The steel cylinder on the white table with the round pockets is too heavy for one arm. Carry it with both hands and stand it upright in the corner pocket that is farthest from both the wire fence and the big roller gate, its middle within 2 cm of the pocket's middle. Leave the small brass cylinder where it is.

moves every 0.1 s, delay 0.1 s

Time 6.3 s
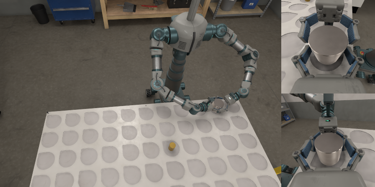C555 R652777422593516533533500406096e534747443 L650787421414542470467500594096e721737509

Re504499499
hold
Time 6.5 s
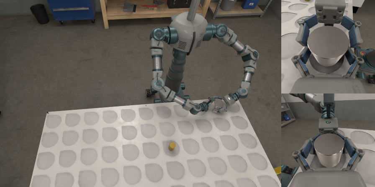C555 R653777422593516533533500406096e535747443 L649788420415542470467500594096e720737508

R499498500500500500464 L499498501500500500464
hold
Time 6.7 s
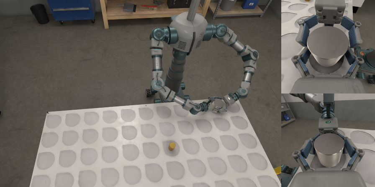C555 R653777422593516533533500406096e535747443 L649788420415542470467500594096e720737508

hold
hold
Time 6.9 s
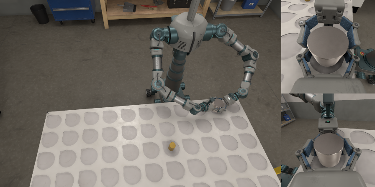C555 R653778422593516533533500406082e535747443 L649788420415542470467500594078e720737508

hold
hold
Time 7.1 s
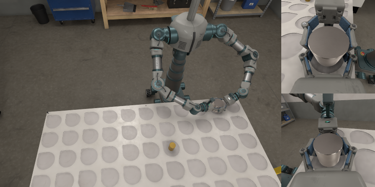C555 R653777421593516533533500406077e535747443 L650788420415542470467500594077e720737508

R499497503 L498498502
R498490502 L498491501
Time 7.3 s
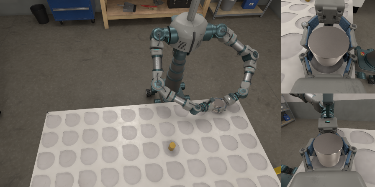C555 R653777421593516533533500406077e535747443 L650788420415542470467500594077e721737508

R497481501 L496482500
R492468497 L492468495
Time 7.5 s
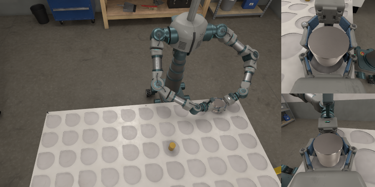C555 R652777422593516533533501406077e534747443 L649787421415543470467499594077e721737509

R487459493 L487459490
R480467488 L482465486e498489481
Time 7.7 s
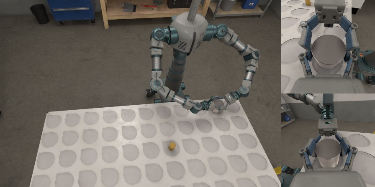C555 R651769420593516533533500406079e532744441 L647780419414542470467500594080e722735508

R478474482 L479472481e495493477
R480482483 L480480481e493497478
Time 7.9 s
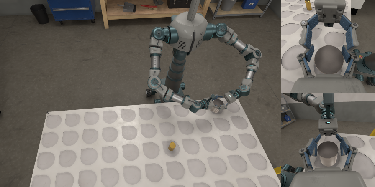C555 R647762417593516533533500406079e528740439 L643773416414542470467500594084e722732505

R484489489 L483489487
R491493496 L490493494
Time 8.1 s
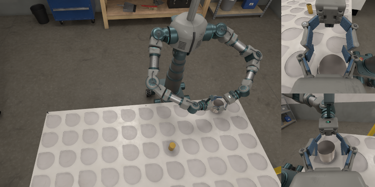C555 R643759414593516533533500406079e525737438 L639770412414542470467500594084e720731500

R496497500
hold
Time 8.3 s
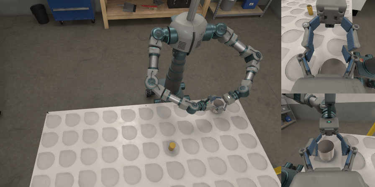C555 R641759413593516533533500406079e523736437 L638769411415542470467500594083e719731498

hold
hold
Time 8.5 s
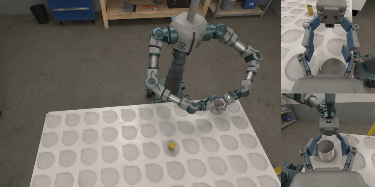C555 R641759413593516533533500406074e523736438 L638769411414542470467500594079e719731498

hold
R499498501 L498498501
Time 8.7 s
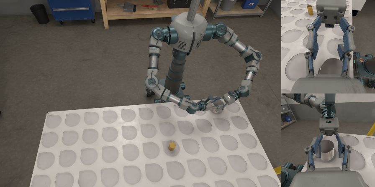C555 R641759413593516533533500406060e523737438 L638769411414542470467500594060e719731498

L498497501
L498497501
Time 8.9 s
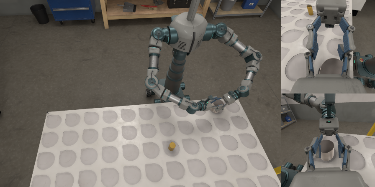C555 R641759413593516533533500406060e523737438 L638769411414542470467500594060e719731498

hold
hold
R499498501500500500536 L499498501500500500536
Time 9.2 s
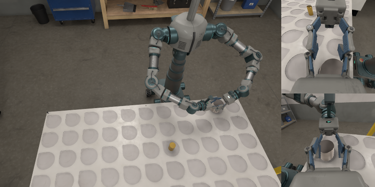C555 R641759413593516533533500406060e523736437 L638768411414542470467500594060e719731498

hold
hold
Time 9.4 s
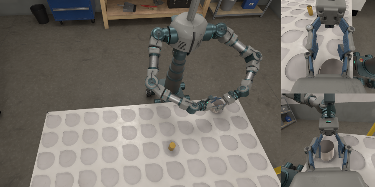C555 R641759413593516533533500406067e523736437 L638768411414542470467500594063e719731498

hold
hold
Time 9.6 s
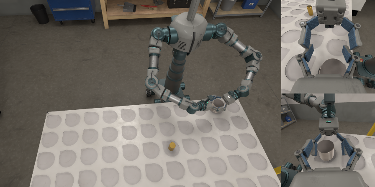C555 R641759413593516533533500406096e523736437 L638768411414542470467500594094e719731498

hold
R505499506 L505499506
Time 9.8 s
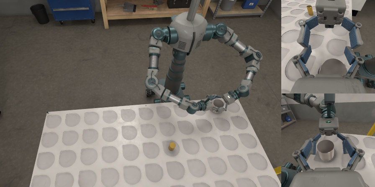C555 R641759413593516533533500406096e523736437 L638768411414542470467500594096e719731498

R519500517 L519500518
R527508523 L528508523
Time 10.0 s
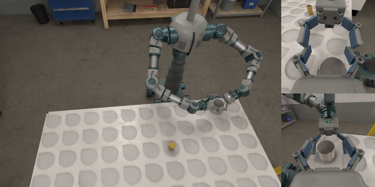C555 R643759414593516533533500406096e524737437 L639769413414542470467500594096e720730499

R522524519 L524523519
R512535511 L515534511
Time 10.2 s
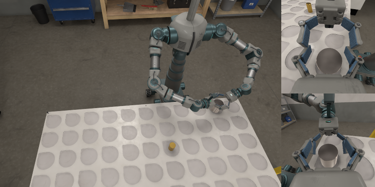C555 R650762420593516533534500406096e528738438 L646771418415542470467500594096e723730505

R504534504e514517510 L504534505
R500526502e512512508 L499526503
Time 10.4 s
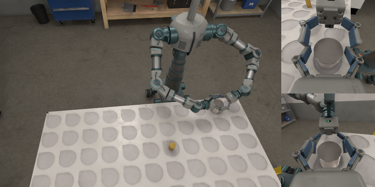C555 R652770421593516533533500406096e532743440 L649780419414542470467500594096e723732507

R499517501e509508506 L497517502
R499509501e507505504 L498509501
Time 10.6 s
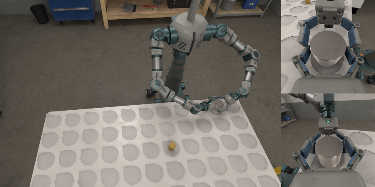C555 R652776421593516533534500406096e534746442 L649785420414542470467500594096e721736508

R499503500e505502502
Re504500501
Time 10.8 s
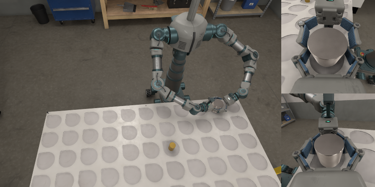C555 R652777421593516533533500406096e535747443 L649787420414542470467500594096e720737507

hold
R499498502500500500464 L499498501500500500464
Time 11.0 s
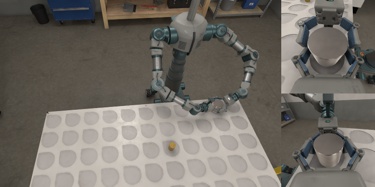C555 R652778421593516533533500406096e535747443 L649787420414542470467500594096e720737507

hold
hold
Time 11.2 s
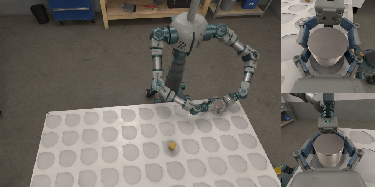C555 R652777421593516533533500406090e535747443 L649787420414542470467500594088e720737507

hold
L498498502500500500500
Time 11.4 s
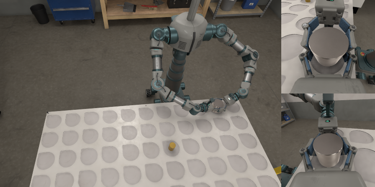C555 R652777421593516533533500406077e535747443 L649787419414542470467500594077e720737507

hold
R499495502 L497495502
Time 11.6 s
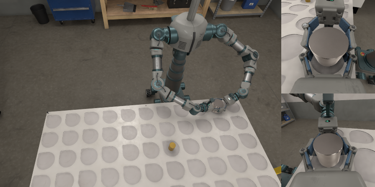C555 R652777421593516533533500406077e535747443 L649787419414542470467500594077e720737507

R498487501 L496487501
R495476498 L493476499
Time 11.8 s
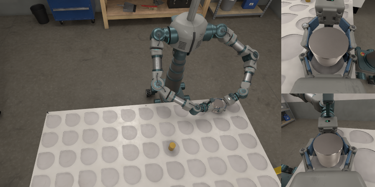C555 R652777421593516533533501406077e534747443 L649787420415542470467499594077e721736508

R490462494499500499500 L489463494
R485459490 L483459490
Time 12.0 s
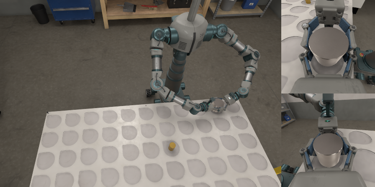C555 R651773420593517533533501406077e533745442 L648782419415543470466499594077e721735507

R479461486 L479460485
R478468484e488483492 L477468483e493494477
